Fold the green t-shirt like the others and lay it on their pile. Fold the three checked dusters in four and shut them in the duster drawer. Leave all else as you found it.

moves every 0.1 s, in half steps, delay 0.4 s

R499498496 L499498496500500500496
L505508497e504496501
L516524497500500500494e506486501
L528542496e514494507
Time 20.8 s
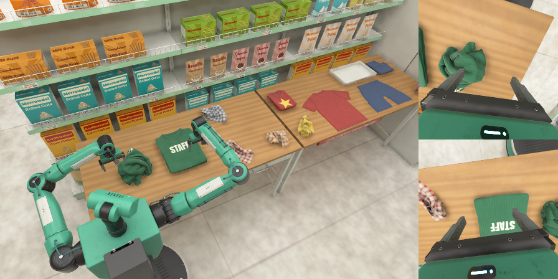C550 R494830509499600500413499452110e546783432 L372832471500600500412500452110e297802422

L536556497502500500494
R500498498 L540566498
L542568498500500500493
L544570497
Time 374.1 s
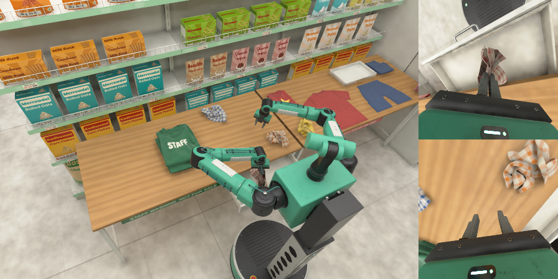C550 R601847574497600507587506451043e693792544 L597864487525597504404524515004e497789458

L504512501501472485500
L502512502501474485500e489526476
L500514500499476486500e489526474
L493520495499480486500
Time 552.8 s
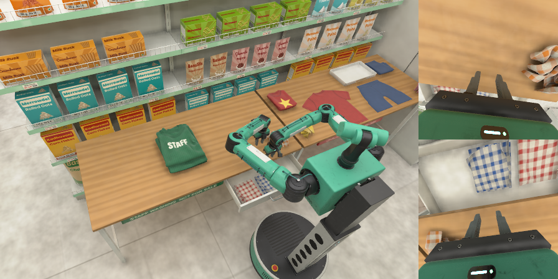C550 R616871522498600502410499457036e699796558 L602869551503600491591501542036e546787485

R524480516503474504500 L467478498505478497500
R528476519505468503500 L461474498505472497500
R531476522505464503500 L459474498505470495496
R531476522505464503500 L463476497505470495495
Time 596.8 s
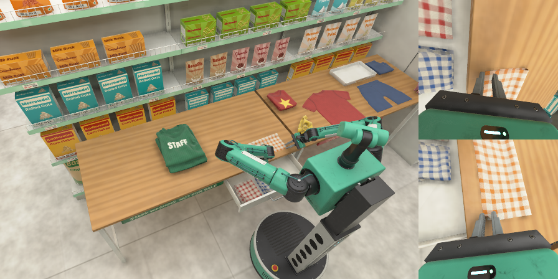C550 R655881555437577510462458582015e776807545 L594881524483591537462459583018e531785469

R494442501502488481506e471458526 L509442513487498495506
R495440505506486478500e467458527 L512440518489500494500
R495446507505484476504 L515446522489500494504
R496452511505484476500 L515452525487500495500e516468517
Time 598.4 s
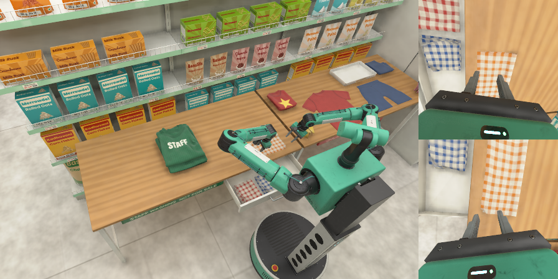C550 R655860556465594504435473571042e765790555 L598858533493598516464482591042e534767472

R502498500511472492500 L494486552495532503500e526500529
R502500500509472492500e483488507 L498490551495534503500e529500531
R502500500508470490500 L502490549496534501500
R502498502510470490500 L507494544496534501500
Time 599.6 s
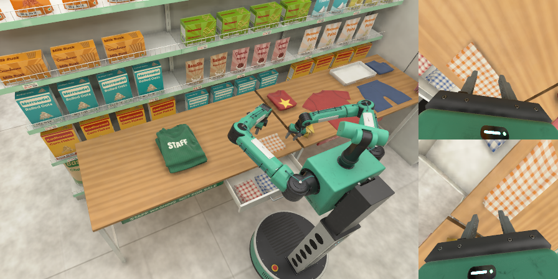C550 R656860557480598506403480512047e757785558 L597850565497600507536495593050e548769487

R494514501501478494497e479498506 L558526525494532499500
R493518504501480496500e478504504 L561532529494530499496
R492522502501480496500 L563536528494528499500
R492522502501480496500 L564538524496526499500
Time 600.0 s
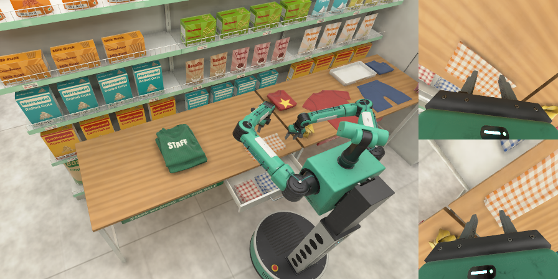C550 R656861558485599507402485490051e755784559 L605852571498600502560500580050e556771493

R490522502501482496500 L566542522496526499500
R488520500501484496500 L562538524496524501500
R490522500501484496500 L562538522496522501500
R492520502501486496505 L557534519496520499504
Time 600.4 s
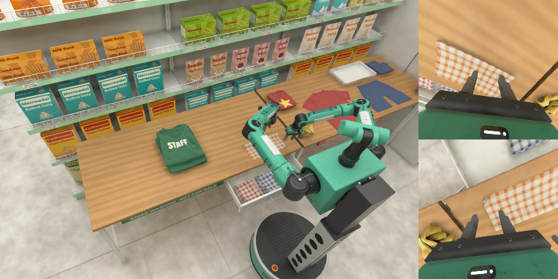C550 R655865559487599505404489476048e751784560 L617858577499600498575503566049e570777501

R492516502500488498500 L550530515498516498500
R494510499500492498497 L536522509500512500500
R496506499502494498500 L525516503500508500500
L510506498500504500497
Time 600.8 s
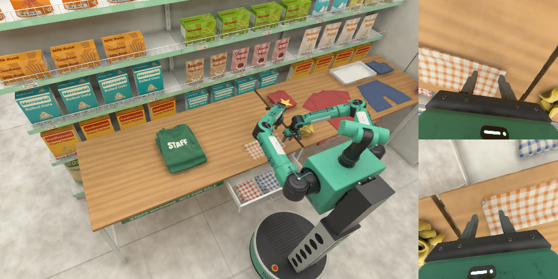C550 R653871560490599504408492462051e746786561 L632868583498600493587505550049e587787507

L503500495500502500500
hold
hold
R500498498
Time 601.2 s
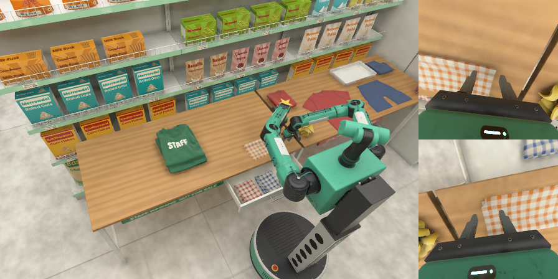C550 R652874560491600504410494457050e744788561 L640873585498600492590506542053e600793509

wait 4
L497498496
hold
hold
hold
R499518494 L501518494
R498538490 L504538489
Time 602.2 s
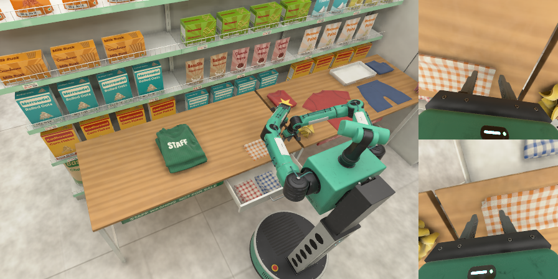C550 R652874560491600504410494457050e744788561 L640873585498600492591506542050e600793509

R498548490 L506546489
R498542492 L504542491
R501526494 L504524491
L501506494
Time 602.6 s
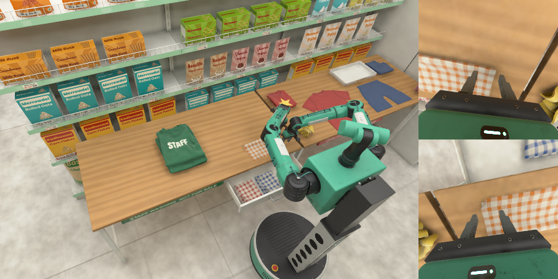C550 R652875560491600504410494457050e743788561 L640875585498600492591506542050e600794509

hold
L499498496
hold
hold
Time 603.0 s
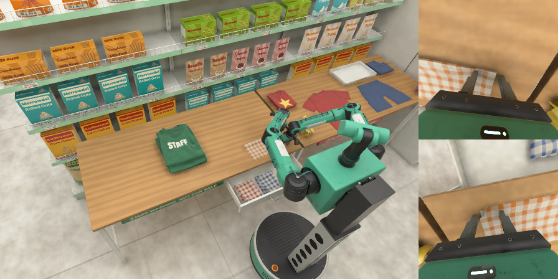C550 R651884559491600504410494457050e742794561 L641884583498600491591506542050e603800508

hold
R498500498 L498498498
R498500500 L496500499500498498500
R498502500 L495502497
R498502498 L495502497500500500500
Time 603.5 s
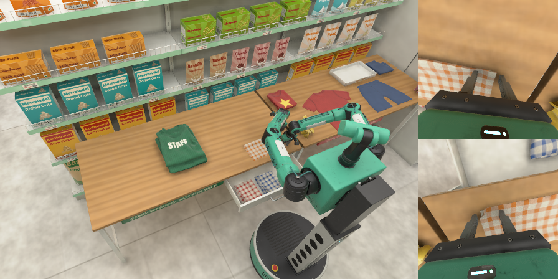C550 R651884559491600504410494457050e742794561 L641884583498600492591506542050e603800508

R498502498 L497502496
R500502498 L499502496
R500504498 L499504496
hold
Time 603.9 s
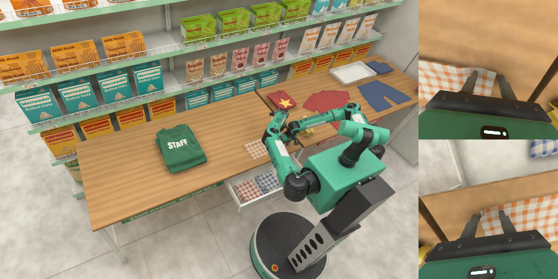C550 R651885559491600504410494457050e742794561 L640884584498600491590505543050e603800508

R497504496500500500494 L499504494500500500494
R495504497 L496502493
R493504493498500500490 L493502493498500500494
R491502494 L490502492
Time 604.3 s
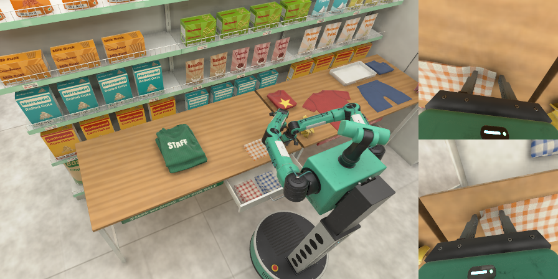C550 R651885559491600504410494457050e741794561 L640885584498600492590505542050e603801508

R490502492500500502490 L488502492500500500490
R491502494 L488504492500500502490
R493502493500500500497 L490502492500500502497
R495502495 L492502491
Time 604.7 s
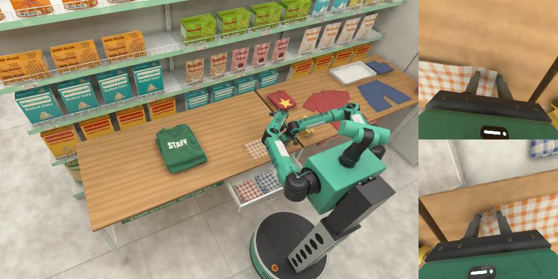C550 R651885559492600504410494457038e740794561 L640885584499600492591505542039e602801508

R495502495500500500494 L493502493498500500493
R493502495 L491502494
R493502495500500500494 L493502493500500498495
R493502493 L493502493
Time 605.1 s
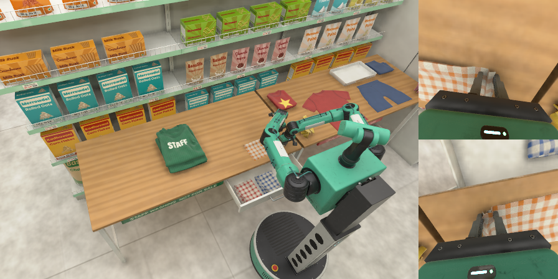C550 R649885558491600504410494457025e739795561 L638885583498600492591505542026e600800507

R493502493502500500496 L493502493500498500495
R493502495 L491504494
R493502495500500500495 L491502494500500500500
R493502493500500500495 L491502494
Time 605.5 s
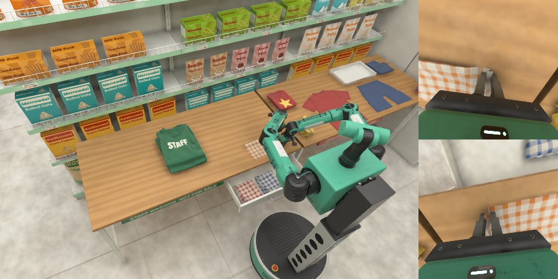C550 R648885558491600504410493457013e738795561 L637885582498600492591505542013e598800507

hold
hold
R497502496
R497502496500500500490
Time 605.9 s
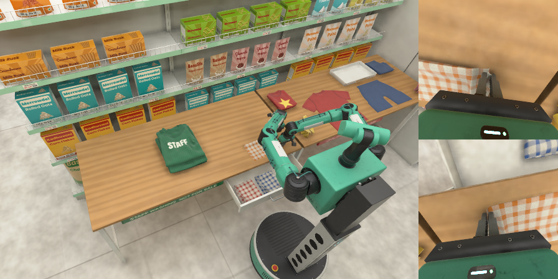C550 R647885557491600504410494457004e737795561 L636885581498600492590505542009e597800507

hold
hold
R493488493 L488488492
R486472491 L482472489
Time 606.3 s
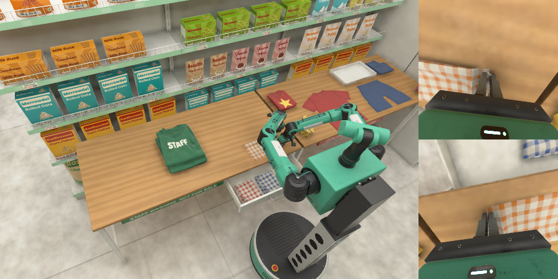C550 R646885557491600504410494457004e737795561 L636885581498600492590505542009e596800507

R482462489 L479460488500500500495
R484460489 L483460485
R484462491 L483460487
R484464493 L486464491
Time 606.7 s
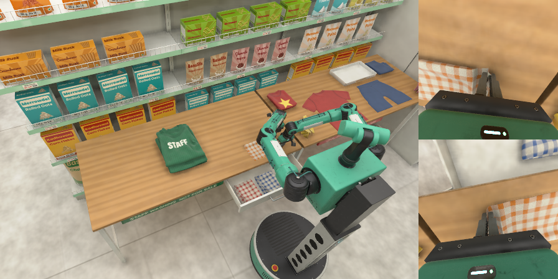C550 R645883556491600504410494457003e736795561 L634883581498600491590506542008e594799507

R489476494 L491476494
R497490495498500498500
hold
hold
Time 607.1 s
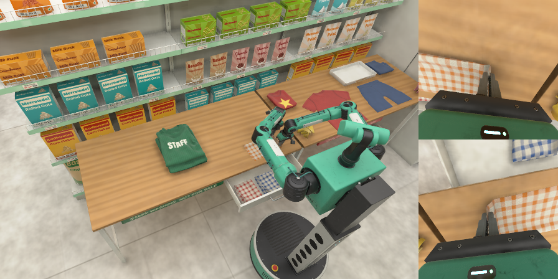C550 R642875555491600504410494457003e734792562 L631875579498600492591506542005e586794506

hold
hold
R489488494500500502500 L488486492498500502500
R477476488499498504500e486490503 L477472488497500505500
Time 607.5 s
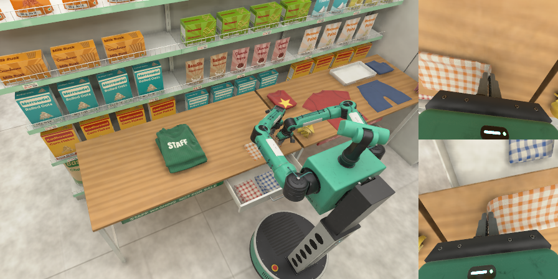C550 R641873554492600503410494457003e733791562 L630873578498600491590506542005e585793506

R468460482499498506500e484484503 L468456482497500507500e479466498
R461450479498500509500e484484503 L465448476498500509500
R460446475498500509500e480484502 L460442475498500509500
R460448473497500507500e476486503 L460442475495502507500
R463446477e470480502 L461440477496500503500
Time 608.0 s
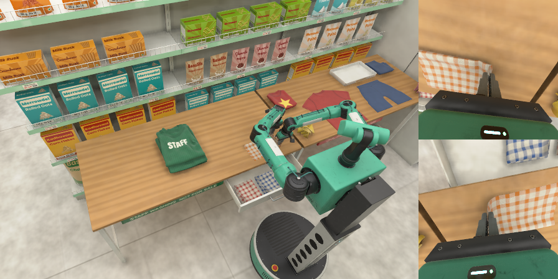C550 R639871553490599503410492456003e732790562 L628871577496599490590508542005e583791505

R465448478e464478501 L464446475500500498500
R463442479 L465442476
R465444476502500498500 L463444477500500498500
R467442478 L463442479500500498500
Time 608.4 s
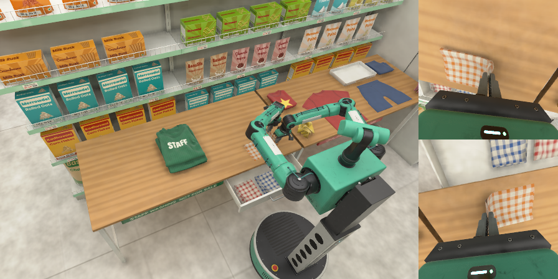C550 R630860549484599501411486456003e728786563 L620859573490599488590514541005e575781503

R467442478502500498500 L467442478502500498500
R467442478501500496500 L469442478502498498500e464468475
R469440478501500496500 L469440478501498496500e466468474
R471440477503500495500 L469440478503500493500e464472473
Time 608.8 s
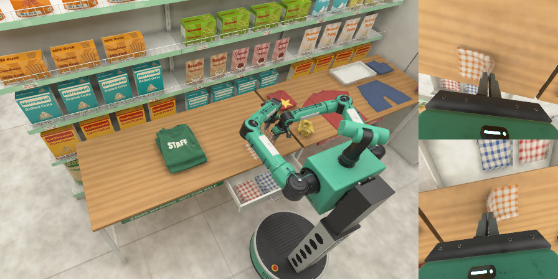C550 R623849545485599501411487457003e721780563 L612847569491599489590513541005e565774499

R473440477505500493500 L471440477503500493500
R475440476505500493500 L473440475503500493500
R477444476503500493500 L476442474503500493500
R479446478503500493500 L483446475503500493500
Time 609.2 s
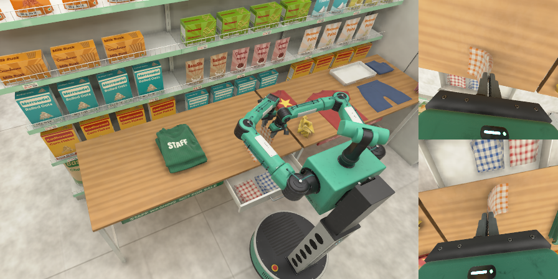C550 R616836540487599502411490456003e712774562 L605835564494599490590510542005e556767493

R484452481503500493500e467466486 L487454478501500494500
R489462486 L491464484501498496500e489484484
R494472489502502498500 L494474489
R499484494 L497484495
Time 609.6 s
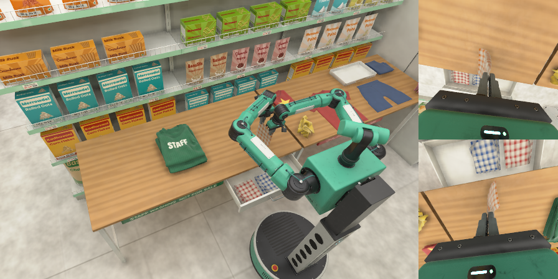C550 R610824536492600505410495456003e703766560 L599822559499600492591504542005e548762486

L502494498
hold
hold
hold
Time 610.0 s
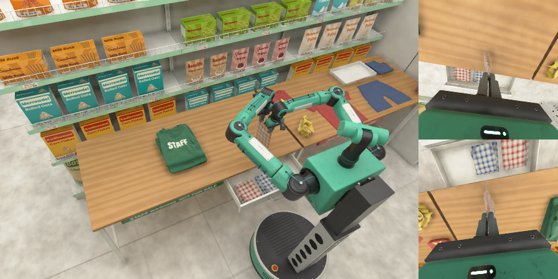C550 R607816533496600506410499457003e697760558 L596815556502600494590501543005e544758481

hold
L504498499
hold
R504498499 L504498499
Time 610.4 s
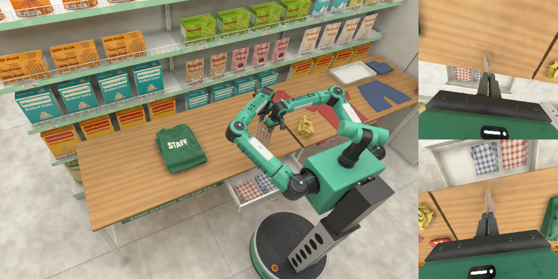C550 R607815533496600506410499457003e697759558 L596814556502600493590501543005e544758481

hold
hold
hold
hold
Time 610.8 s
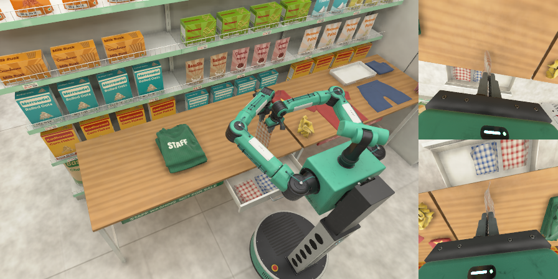C550 R607815533496600507410499457003e697759558 L596814556502600493590501543005e544758481

hold
hold
B499499500
B492495500
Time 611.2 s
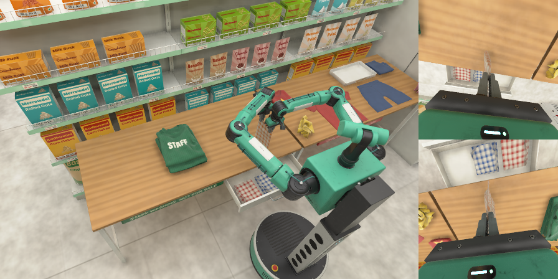C550 R607815533496600507410499457003e697759558 L596814556502600493590501543005e544758481

B481488501
B468481502
B458475502
B452471502
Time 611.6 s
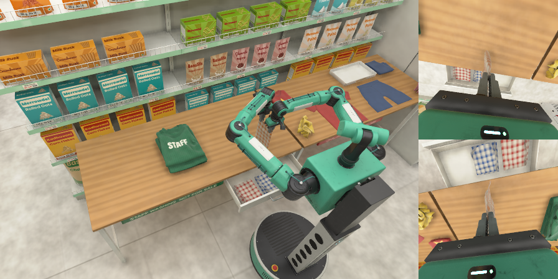C550 R607815533496600506410499457003e698759558 L596814556502600493590501543005e544758481

B450469502
B451471502
B457474502
B466479501
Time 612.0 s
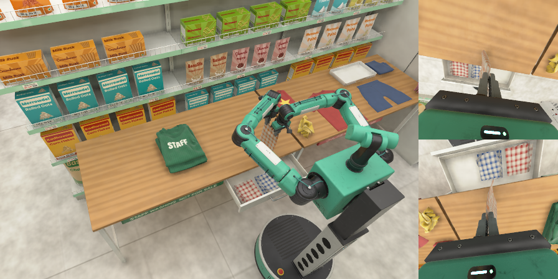C550 R618815524496600506410499457003e709759550 L607814548502600493590501543005e556757472

B478487501
R496502501 B490495500
hold
hold
